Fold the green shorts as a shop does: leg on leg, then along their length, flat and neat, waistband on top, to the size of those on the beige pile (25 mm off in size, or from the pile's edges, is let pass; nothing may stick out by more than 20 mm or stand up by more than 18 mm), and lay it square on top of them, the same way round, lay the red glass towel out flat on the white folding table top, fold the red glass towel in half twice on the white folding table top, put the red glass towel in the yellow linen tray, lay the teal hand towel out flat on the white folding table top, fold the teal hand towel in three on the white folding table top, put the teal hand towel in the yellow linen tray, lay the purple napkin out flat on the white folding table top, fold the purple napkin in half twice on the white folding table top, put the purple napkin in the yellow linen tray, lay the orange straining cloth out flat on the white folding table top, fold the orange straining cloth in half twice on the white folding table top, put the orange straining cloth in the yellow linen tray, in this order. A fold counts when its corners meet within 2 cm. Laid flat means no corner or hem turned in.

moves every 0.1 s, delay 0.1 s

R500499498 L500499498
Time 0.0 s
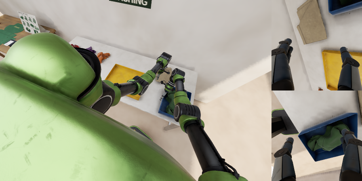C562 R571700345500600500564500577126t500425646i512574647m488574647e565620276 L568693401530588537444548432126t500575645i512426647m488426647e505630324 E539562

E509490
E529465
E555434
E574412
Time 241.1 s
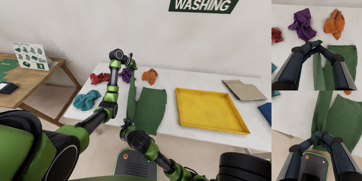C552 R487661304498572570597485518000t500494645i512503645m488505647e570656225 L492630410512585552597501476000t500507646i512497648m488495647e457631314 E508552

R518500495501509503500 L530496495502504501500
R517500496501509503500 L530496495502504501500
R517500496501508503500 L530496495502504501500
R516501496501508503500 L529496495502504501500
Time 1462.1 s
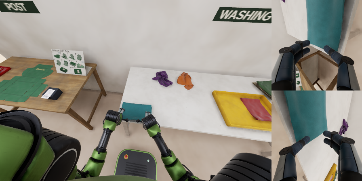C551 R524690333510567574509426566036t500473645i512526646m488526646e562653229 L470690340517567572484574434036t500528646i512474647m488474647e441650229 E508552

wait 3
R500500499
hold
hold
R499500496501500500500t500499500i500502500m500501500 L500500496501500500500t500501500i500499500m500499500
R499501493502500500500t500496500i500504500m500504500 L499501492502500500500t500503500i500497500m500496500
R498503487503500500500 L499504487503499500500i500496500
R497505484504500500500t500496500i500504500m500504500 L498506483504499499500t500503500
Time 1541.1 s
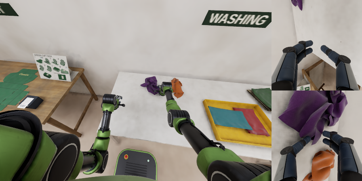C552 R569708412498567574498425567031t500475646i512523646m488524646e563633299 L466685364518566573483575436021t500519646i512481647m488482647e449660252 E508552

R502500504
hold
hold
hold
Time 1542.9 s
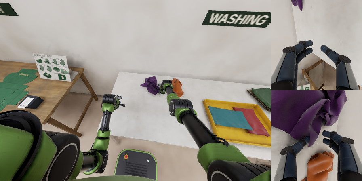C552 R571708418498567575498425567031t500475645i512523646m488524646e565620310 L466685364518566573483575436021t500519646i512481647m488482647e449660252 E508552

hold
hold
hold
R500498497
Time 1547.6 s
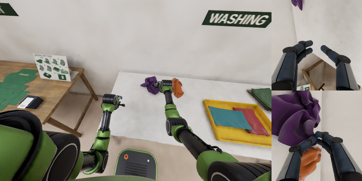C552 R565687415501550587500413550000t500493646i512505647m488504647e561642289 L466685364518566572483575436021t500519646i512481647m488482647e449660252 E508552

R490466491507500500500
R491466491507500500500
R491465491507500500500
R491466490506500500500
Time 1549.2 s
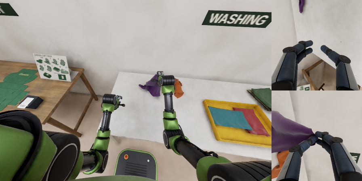C552 R553639403501522597500403522000t500493646i512504647m488503647e556650276 L466685364518566573483575436021t500519646i512481647m488482647e449660252 E508552

R494465488506500500500
R495465488506500500500
R496465488506500500500
R496465489506500500500
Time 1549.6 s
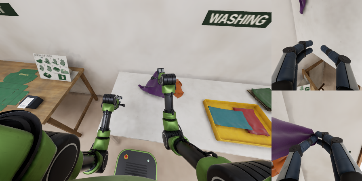C552 R551627399501516599500401516000t500493646i512504647m488503647e555650276 L466685364518566573484575436021t500519646i512481647m488482647e449660252 E508552

R496466488506500500500
R497466488506500500500
R498465488506500500500
R498465488506500500500
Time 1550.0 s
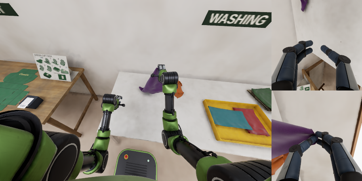C552 R549615395501509600500400509000t500493646i512504647m488503647e554649277 L466685364518566573484575436021t500519646i512481647m488482647e449660252 E508552

R498465488507500500500
R499465488506500500500
R499465489506500500500
R498465489506500500500
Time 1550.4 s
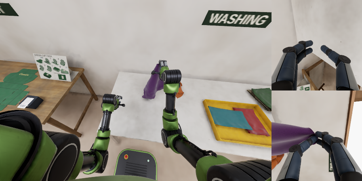C552 R549603392501502600500400502000t500493646i512504647m488503647e554648278 L466685364518566573483575436021t500519646i512481647m488482647e449660252 E508552

R498466489506500500500
R498465489507500500500
R498465490506500500500
R499470491505500500500
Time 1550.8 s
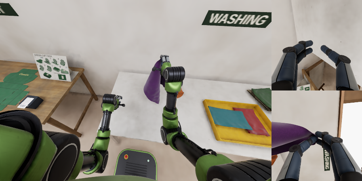C552 R548591388501494600500400494000t500493646i512504647m488503647e553646282 L466685364518566573483575436021t500519646i512481647m488482647e449660252 E508552

R499477492504500500500
R500486495
hold
hold
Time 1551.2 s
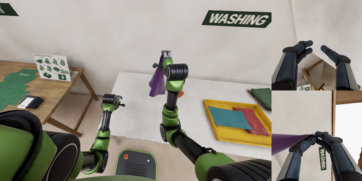C552 R548582386501489599500401489000t500493646i512504647m488503647e552645285 L466685364518566573484575436021t500519646i512481647m488482647e449660252 E508552

hold
hold
hold
hold
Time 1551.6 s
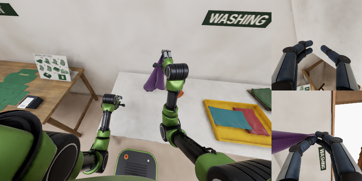C552 R548581386501489599500401489000t500493646i512504647m488503647e552644285 L466685364518566573484575436021t500519646i512481647m488482647e449660252 E508552

hold
hold
hold
hold
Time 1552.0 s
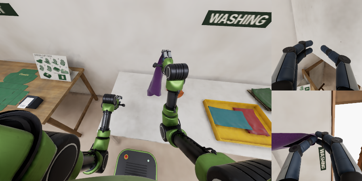C552 R548582386501489599500401489000t500493646i512504647m488503647e552644285 L466685364518566573484575436021t500519646i512481647m488482647e449660252 E508552

hold
hold
hold
hold
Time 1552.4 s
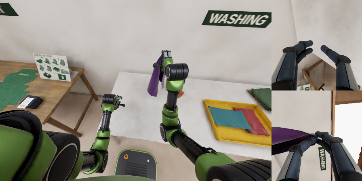C552 R548582386501489599500401489000t500493646i512504647m488503647e552644285 L466685364518566573484575436021t500519646i512481647m488482647e449660252 E508552

hold
hold
hold
hold
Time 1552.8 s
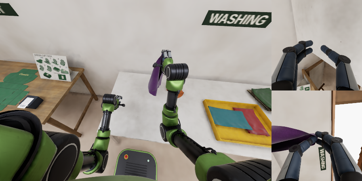C552 R548582386501489599500401489000t500493646i512504647m488503647e552644285 L466685364518566573484575436021t500519646i512481647m488482647e449660252 E508552

hold
hold
hold
hold
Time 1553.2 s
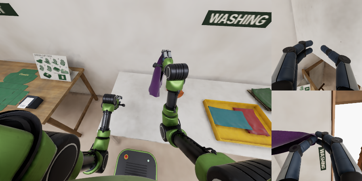C552 R548582386501489599500401489000t500493646i512504647m488503647e552644285 L466685364518566573484575436021t500519646i512481647m488482647e449660252 E508552

hold
hold
hold
hold
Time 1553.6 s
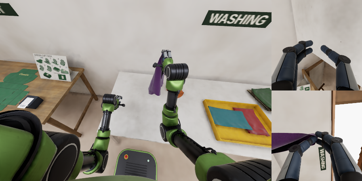C552 R548582386501489599500401489000t500493646i512504647m488503647e552644285 L466685364518566573484575436021t500519646i512481647m488482647e449660252 E508552

hold
hold
hold
hold
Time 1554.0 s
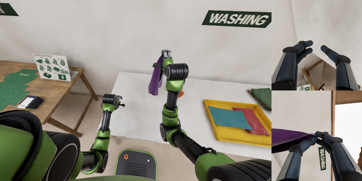C552 R548582386501489599500401489000t500493646i512504647m488503647e552644285 L466685364518566573483575436021t500519646i512481647m488482647e449660252 E508552

hold
hold
hold
hold
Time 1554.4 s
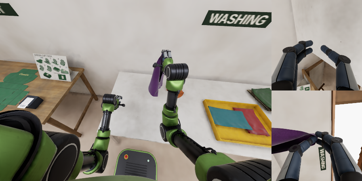C552 R548582386501489599500401489000t500493646i512504647m488503647e552644285 L466685364518566573483575436021t500519646i512481647m488482647e449660252 E508552

B498502500
B490510499
B479521499
B469531498
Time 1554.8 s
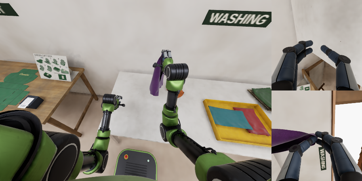C552 R547582385501489599500401489000t500493646i512504647m488503647e550644284 L465685363518567572483574435021t500519646i512481647m488482647e447660251 E508552

B463536498
R494496495 B461538498
B465534498
B473527498
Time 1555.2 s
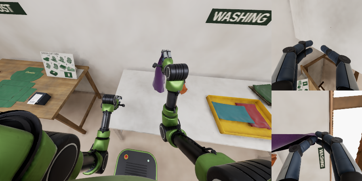C552 R544580386500489599500401489000t500493646i512504647m488503647e550644286 L463684364518566573484575436021t500519646i512481647m488482647e447659252 E508552

B484516499
hold
hold
hold
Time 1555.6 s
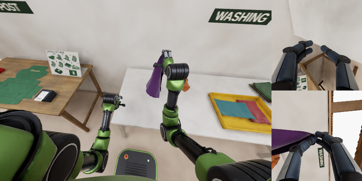C552 R547579389500489599500401489000t500493646i512504647m488503647e554643289 L466683367517566573485575436021t500519646i512481647m488482647e452658255 E508552

hold
hold
hold
hold
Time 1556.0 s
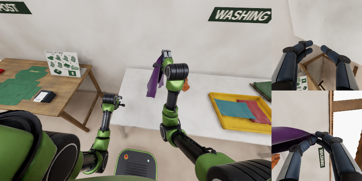C552 R547579387501489599500401489000t500493646i512504647m488503647e551642286 L464683365518567573484575435021t500519646i512481647m488482647e448658253 E508552

hold
hold
hold
hold
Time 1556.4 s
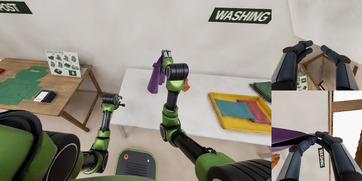C552 R546580388500489599500401489000t500493646i512504647m488503647e551643288 L464684366517567573484575435021t500519646i512481647m488482647e449658254 E508552

hold
hold
hold
hold
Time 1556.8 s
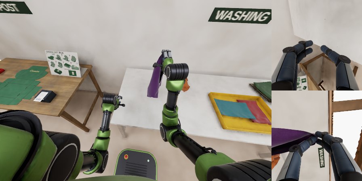C552 R546580388500489599500401489000t500493646i512504647m488503647e551643287 L464684365517566573484575435021t500519646i512481647m488482647e448658254 E508552

hold
hold
hold
L502496499500500497500
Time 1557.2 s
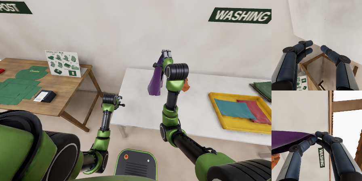C552 R546580388500489599500401489000t500493646i512504647m488503647e551643287 L464684365517566573484575435021t500519646i512481647m488482647e448658253 E508552

L505493499500499493500t500501500i500499500m500499500
L508489498501498487500
L511487497501498483500t500502500m500498500
L512486497501497480500i500499500
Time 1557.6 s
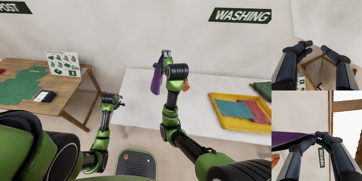C552 R546580388500489599500401489000t500493646i512504647m488503647e551643287 L465682366521565573490576435022t500520646i512481647m488481647e448658253 E508552

L513485498501497480500t500502500i500498500m500498500
L513485499501497480500
L514486499501498480500m500498500
L514487498501498479500t500501500
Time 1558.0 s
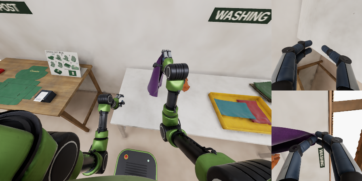C552 R546580388500489599500401489000t500493646i512504647m488503647e551643287 L470677365533558575511576436025t500522646i512479647m488479647e448658252 E508552

L514488498501498479500t500502500i500498500
L514489498501497479500
L515490499501497480500m500499500
L515491499500499480500
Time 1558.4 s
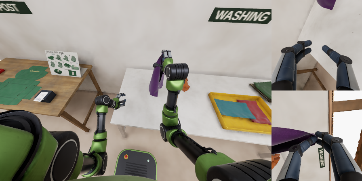C552 R546580388500489599500401489000t500493646i512504647m488503647e551643287 L475672365544547576531572438028t500524646i512478647m488478647e448658250 E508552

L515491499498500480500t500501500i500499500m500498500
L515491500496503481500
L516491500494504481500t500502500i500498500m500498500
L515492501494506482500
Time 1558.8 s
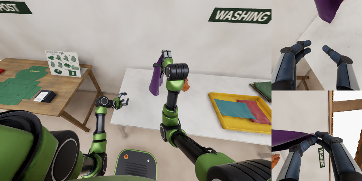C552 R546580388500489599500401489000t500493646i512504647m488503647e551643288 L481669365553537576548561437031t500525646i512477647m488477647e448658250 E508552

L515492501493506482500t500502500i500498500m500498500
L516492502493506482500
L516493502493506481500
L517493502493506481500
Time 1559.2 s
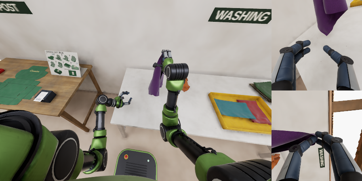C552 R546580388500489599500401489000t500493646i512504647m488503647e551643287 L486667366566530569555544429035t500526646i512475647m488475647e448658254 E508552

L517494502493506481500t500501500i500498500m500499500
L517494503493506482500
L517495503493506482500t500502500m500498500
L518496504493506482500
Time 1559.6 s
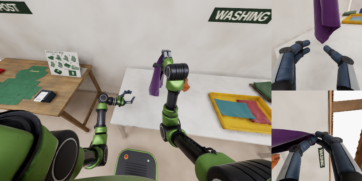C552 R546580388500489599500401489000t500493646i512504647m488503647e551643287 L493664367576519562558524422036t500527646i512473647m488474647e447658260 E508552

L518497503493506482500
L516497503494505485500
L512498502495503488500m500500499
L507498501497502493500
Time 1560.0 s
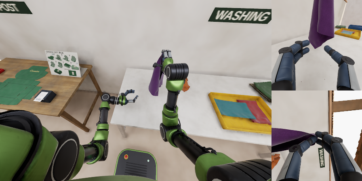C552 R546580388500489599500401489000t500493646i512504647m488503647e551643287 L499663368583507555555505417039t500529646i512473647m488472647e447657265 E508552

hold
L501499499
hold
hold
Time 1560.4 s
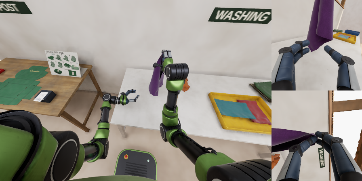C552 R546580388500489599500401489000t500493646i512504647m488503647e551643287 L501663369584504554554500416039t500529646i512473647m488473646e448657267 E508552

hold
hold
hold
hold
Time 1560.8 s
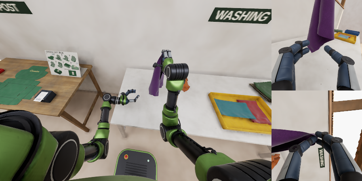C552 R546580388500489599500401489000t500493646i512504647m488503647e551643287 L501663369584504554554500416039t500529646i512473647m488473646e448657267 E508552

hold
hold
hold
hold
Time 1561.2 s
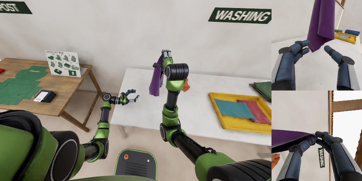C552 R546580388500489599500401489000t500493646i512504647m488503647e551643287 L501663369584504554554500416039t500529646i512473647m488473646e448657267 E508552

hold
hold
hold
hold
